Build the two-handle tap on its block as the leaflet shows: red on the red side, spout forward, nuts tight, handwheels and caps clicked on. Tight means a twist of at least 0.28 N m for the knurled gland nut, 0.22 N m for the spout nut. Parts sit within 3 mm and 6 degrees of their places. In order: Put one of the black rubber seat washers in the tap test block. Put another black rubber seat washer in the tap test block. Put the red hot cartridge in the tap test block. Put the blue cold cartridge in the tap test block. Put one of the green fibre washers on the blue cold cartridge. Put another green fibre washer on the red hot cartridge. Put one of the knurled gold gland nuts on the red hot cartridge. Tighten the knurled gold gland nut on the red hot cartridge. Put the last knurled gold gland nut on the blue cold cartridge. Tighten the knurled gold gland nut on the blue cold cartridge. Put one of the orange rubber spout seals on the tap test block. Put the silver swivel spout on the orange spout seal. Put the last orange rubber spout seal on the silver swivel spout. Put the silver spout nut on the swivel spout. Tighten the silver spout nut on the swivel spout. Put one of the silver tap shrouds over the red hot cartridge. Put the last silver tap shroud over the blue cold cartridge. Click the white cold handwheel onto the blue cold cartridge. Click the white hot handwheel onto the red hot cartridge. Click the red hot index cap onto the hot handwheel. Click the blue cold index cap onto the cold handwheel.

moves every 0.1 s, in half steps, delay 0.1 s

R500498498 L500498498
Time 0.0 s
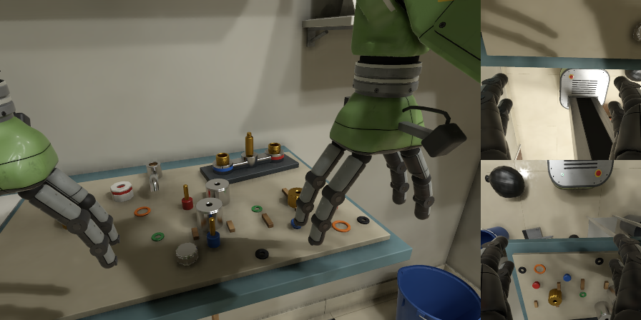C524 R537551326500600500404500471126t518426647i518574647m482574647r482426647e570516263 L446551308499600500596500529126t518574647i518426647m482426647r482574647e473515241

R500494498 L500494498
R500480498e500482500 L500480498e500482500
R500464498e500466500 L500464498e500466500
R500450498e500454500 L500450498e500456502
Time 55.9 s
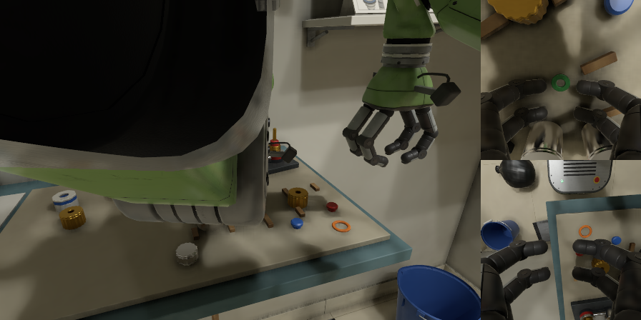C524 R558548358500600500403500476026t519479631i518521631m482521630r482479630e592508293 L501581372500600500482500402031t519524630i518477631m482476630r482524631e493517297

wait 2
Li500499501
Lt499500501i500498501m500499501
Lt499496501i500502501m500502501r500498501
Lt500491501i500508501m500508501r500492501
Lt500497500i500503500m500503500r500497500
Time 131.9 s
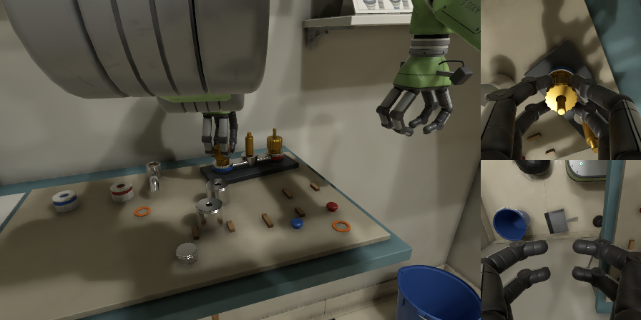C524 R585548391500600500403500476026t519479631i518521631m482521630r482479630e586506317 L487562410499600500518500598021t520518646i518482646m482481646r482519646e490507333

L498498498500396500500t499508500i500491500m500493500r500509500
L501498496500388500500t499505500i500494500
L501498496500386500500i500498500r500502500
L500498498500386500500
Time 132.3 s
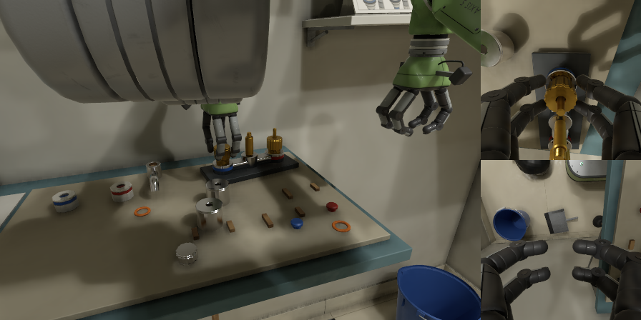C524 R585548391500600500403500476026t519479631i518521631m482521630r482479630e586506317 L487562410499600499449501586037t519526646i518473646m482474646r482527646e490505333

L500496498500386500500i500501500
L500498498500386500500
L500498498500386500500
L500498498500386500500i500500501
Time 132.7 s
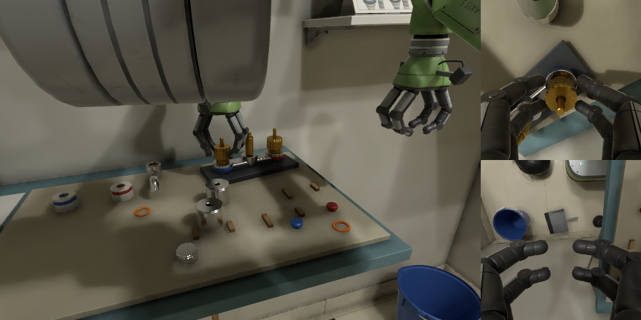C524 R585548391500600500403500476026t519479631i518521631m482521630r482479630e586506317 L487562410500600499402500519037t519526646i518474646m482473646r482527646e490501333

L500498498500386500500
L498498498500386500500e500490502
L498498498502386500500
L498500498500386500500
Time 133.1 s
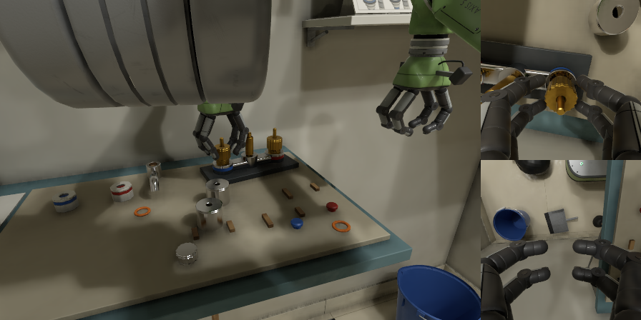C524 R585548391500600500403500476026t519479631i518521631m482521630r482479630e586506317 L487562410501600499420500440037t519526646i518473647m482473646r482527646e490498333

L501500496500386500500
L500498498500386500500
L501498496500388500500
L498496498500388500500
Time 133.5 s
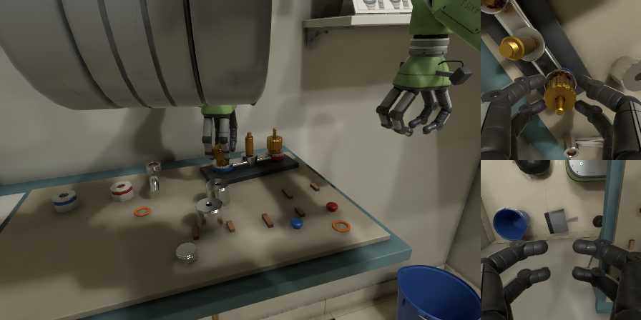C524 R585548391500600500403500476026t519479631i518521631m482521630r482479630e586506317 L488563409501600500492500400037t519526646i518473647m482473646r482527646e490494333

L498498498500386500500
L500498500500386500500
L500498498500386500500
L500496498502386500500
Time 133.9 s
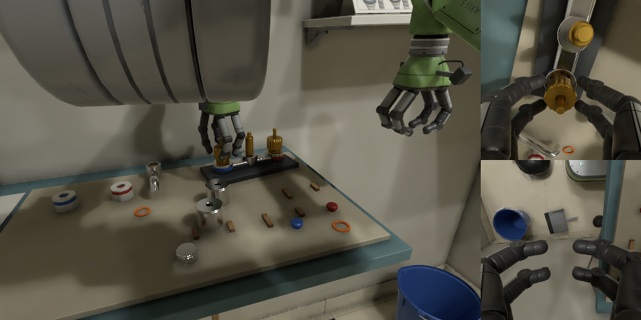C524 R585548391500600500403500476026t519479631i518521631m482521630r482479630e586506317 L488562410501600500569500427037t519526646i518473647m482473646r482527646e489490333

L500498498502386502500
L500498498500386500500
L500500498500390500500
L498498498500406500500
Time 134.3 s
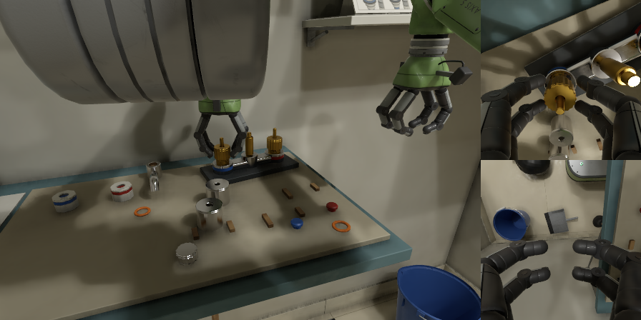C524 R585548391500600500403500476026t519479631i518521631m482521630r482479630e586506317 L488562410500600501600500503037t519526646i518473647m482473646r482527646e490488333

L498498498500428500500
L498498498500458500500
L501498496
hold
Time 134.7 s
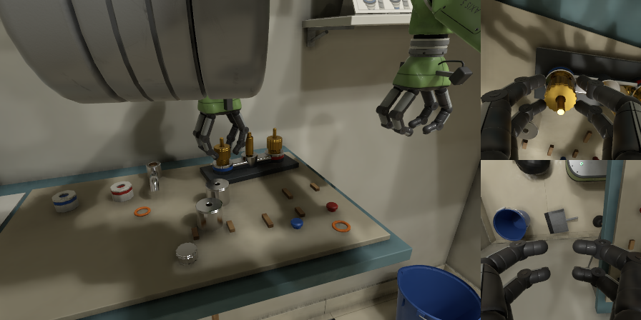C524 R585548391500600500403500476026t519479631i518521631m482521630r482479630e586506317 L488562410499600500584500554037t519526646i518473647m482473646r482527646e490488334

hold
L498500498500502500500t500498501i500503500m500502501r500498501
L498500498500504500500t500493501i500509500m500508501r500492501
L498500498500508500500t500497500i500502500m500502500r500498500
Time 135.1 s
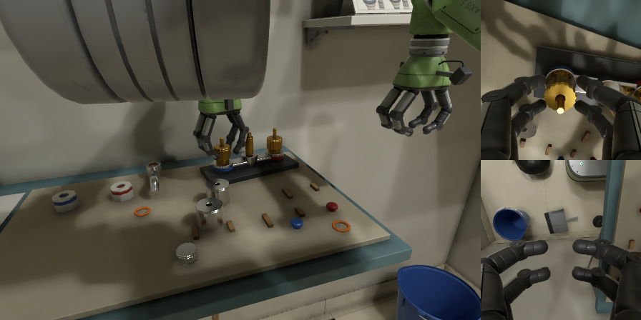C524 R585548391500600500403500476026t519479631i518521631m482521630r482479630e586506317 L488562410499600500584501554036t519526646i518474647m482474646r482527646e490488333

L498498498500512500500t500493498i500510497m500510497r500490497
L498498498500518500500t500497500i500503500m500503500r500497500
L500498498500526500500t500496500i500504500m500504500r500496500
L501500496500544500500t500498499i500504499m500504499r500495499
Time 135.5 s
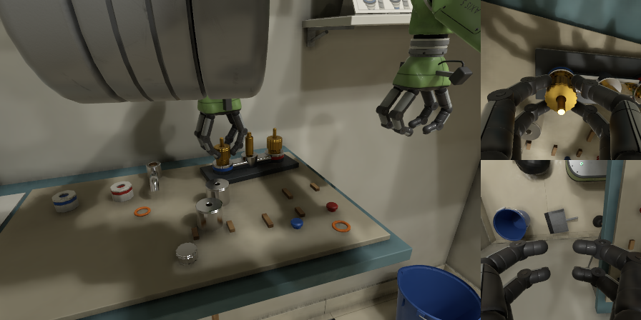C524 R585548391500600500403500476026t519479631i518521631m482521630r482479630e586506317 L488562410499600500588501547022t519519646i518481646m482481646r482520646e490488334

L501500496502564500500t500491496i500514494m500514494r500485494
L499498496500586498500t499485493i500523489m500522490r500477490
L501496496500602500500t499485494i500524489m500522490r500478490
L501496496500610500500
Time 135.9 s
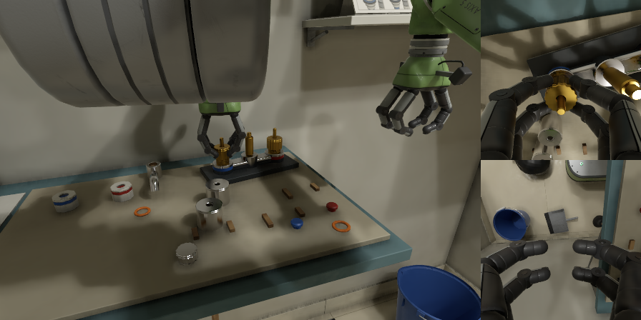C524 R585548391500600500403500476026t519479631i518521631m482521630r482479630e586506317 L488562410500600500600500503017t519516645i518483645m482484645r482516645e490490333

L501496496500612500500i500522490m500520491
L501496496500612500500
L499496496500614500500
L501496496500614500500
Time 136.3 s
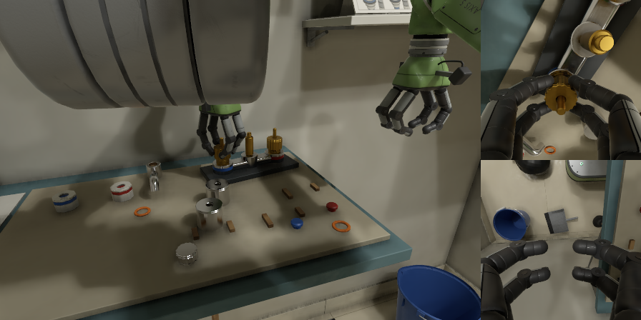C524 R585548391500600500403500476026t519479631i518521631m482521630r482479630e586506317 L488563410500600500571500430016t519516645i518484645m482484645r482516645e490493333

L500496498500612500500
L501496496500612500500
L501496496500612498500
L501496496500612500500
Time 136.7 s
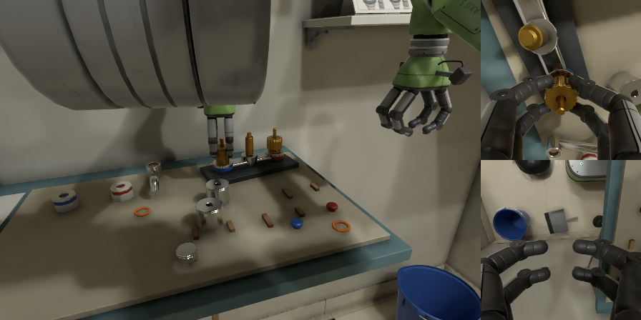C524 R585548391500600500403500476026t519479631i518521631m482521630r482479630e586506317 L487563410500600500495500400016t519516645i518484645m482484645r482516645e490496332

L501496496500612500500
L501498496500612500500
L501498496500614500500
L501498496500614500500
